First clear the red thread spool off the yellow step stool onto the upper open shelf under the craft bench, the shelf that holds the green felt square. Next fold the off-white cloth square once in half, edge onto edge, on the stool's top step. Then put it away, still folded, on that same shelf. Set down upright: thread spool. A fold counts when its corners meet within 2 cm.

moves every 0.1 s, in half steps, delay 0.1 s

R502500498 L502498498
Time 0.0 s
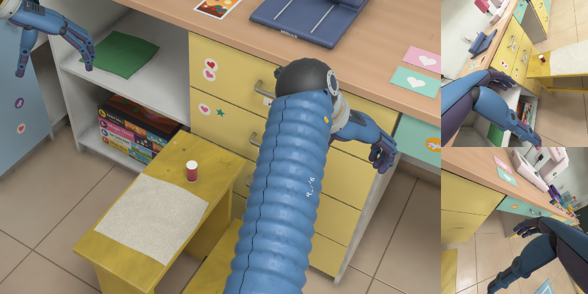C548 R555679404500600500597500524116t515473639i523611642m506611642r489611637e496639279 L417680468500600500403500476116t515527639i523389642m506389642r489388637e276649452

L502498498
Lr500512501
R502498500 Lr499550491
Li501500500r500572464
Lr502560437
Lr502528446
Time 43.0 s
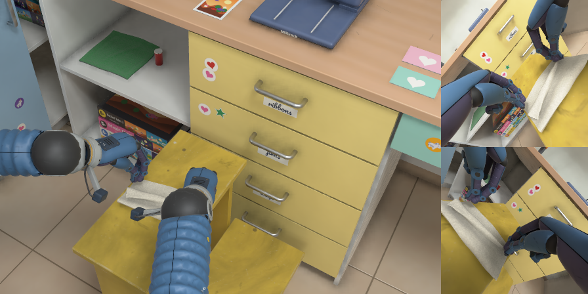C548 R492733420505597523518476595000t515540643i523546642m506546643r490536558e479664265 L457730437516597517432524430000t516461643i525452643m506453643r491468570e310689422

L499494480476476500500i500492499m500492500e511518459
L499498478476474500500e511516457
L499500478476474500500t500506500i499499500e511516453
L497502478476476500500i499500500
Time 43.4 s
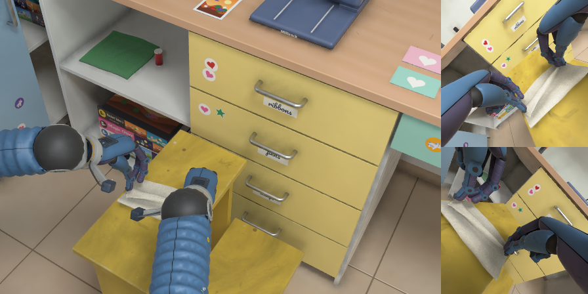C548 R492733420505597523518476595000t515540643i523546642m506546643r490536558e479664265 L456728432515599503447511416011t515470644i525443642m506444642r491468570e313693413

L497510482482482499500t499504500
L499514488490488501500t499502500
L500518494t499500500
L502520498
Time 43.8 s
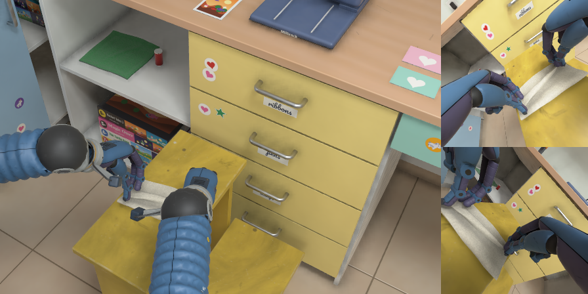C548 R492733420505597523518476595000t515540643i523546642m506546643r490536558e479664265 L455731429516598493457501410014t515473644i524444642m506444643r491468570e315696404

L502514498500500500500
hold
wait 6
L502500500
L502502500
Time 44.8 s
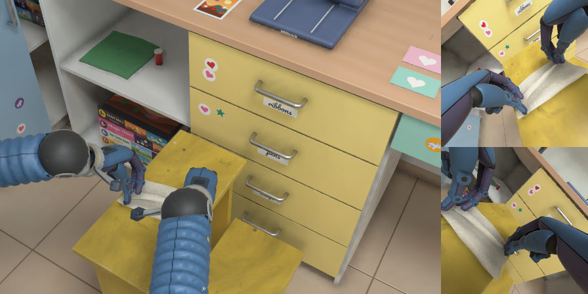C548 R492733420505597523518476595000t515540643i523546642m506546643r490536558e479664265 L455733428516598493458501409014t514473644i524444642m506444643r491468570e315696403

hold
L500502498
hold
hold
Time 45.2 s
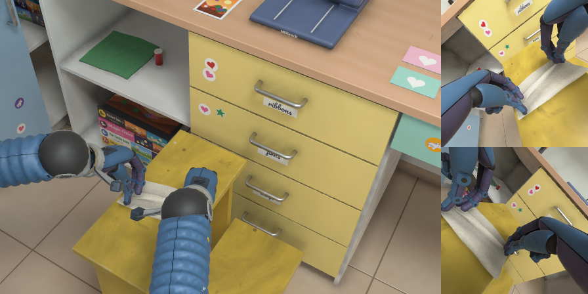C548 R492733420505597523518476595000t515540643i523546642m506546643r490536558e479664265 L455734428516598493458501409014t514473644i524444642m506444643r491468570e315696403

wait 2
L502500500
L502502500
L502502500
L502502500
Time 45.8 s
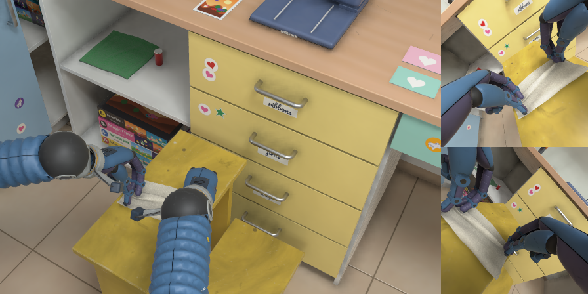C548 R492733420505597523518476595000t515540643i523546642m506546643r490536558e479664265 L455734428516598493458501409014t514473644i524444642m506444643r491468570e315696402

L502502498
Lm501500500
Lm501499500
hold
Lt501500500
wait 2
L502502500
hold
Lt500501500
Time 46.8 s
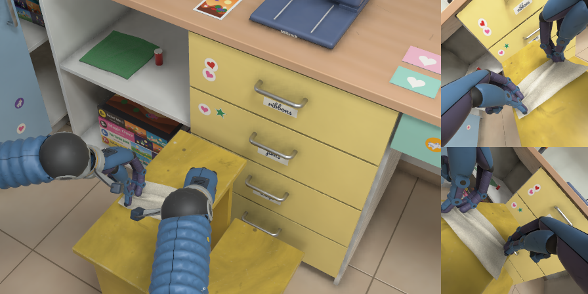C548 R492733420505597523518476595000t515540643i523546642m506546643r490536558e479664265 L456735428516598493458501409014t515473644i524444642m507444642r491468570e315696402

Lm499499501
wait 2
Lm500498501
Lt500503500i500498500m500496501
L502502502t500507500i500495500m500491501
L502502504t500512500i500492500m500487501
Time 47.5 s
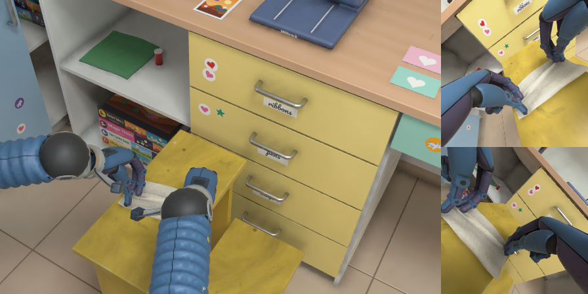C548 R492733420505597523518476595000t515540643i523546642m506546643r490536558e479664265 L456735428516598493457501409016t515474644i524442642m506443642r491468570e315696402

L504502504t500516500i500490500m500483501
L504502504t499520499i500487500m501482501
L504502506t499520498i500488500m501486500
L502502506t499518497i500491500m500494500
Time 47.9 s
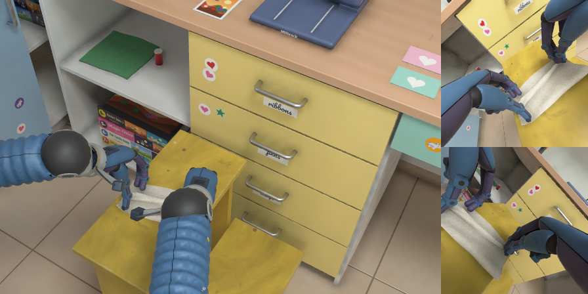C548 R492733420505597523518476595000t515540643i523546642m506546643r490536558e479664265 L456735430516598493458500409050t515491644i524429642m506424642r491468570e315696403

L502500504i500496500m500498500
L504500504t500503499i500502500
L504500506t500488502i499506499m500503499r500500498
L504500506t501480504i499509499m500506499r500500496
